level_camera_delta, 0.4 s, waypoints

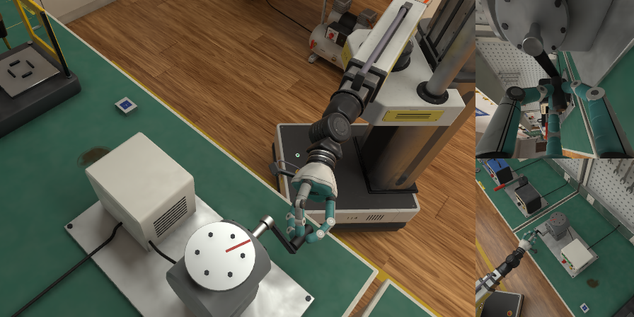R 160 664 296, -32 13 -94, 47 88 -4, 14, tips 0 -10 142, 15 12 146, -15 6 146. Camera 785, 4 82 58, 100 -5 0

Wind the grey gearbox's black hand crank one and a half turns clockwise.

R503448497451498424486t499507497i478481485m529495481
